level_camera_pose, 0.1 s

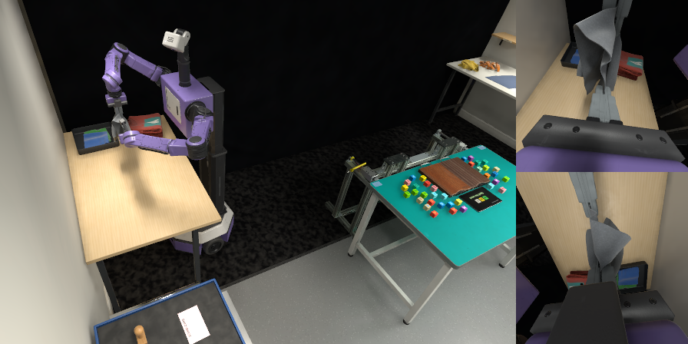R -659 1035 1595, 0 100 0, -88 0 -48, 7. L -610 1106 1513, -42 48 77, 88 0 48, 2. Base. Camera 2219, 5 65 76, 100 -8 0
R335759649500600500412500452007 L347776628458548577588500548002 B500500500

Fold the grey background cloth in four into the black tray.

R335759649500600500412500452005 L348771627463561570588499547000
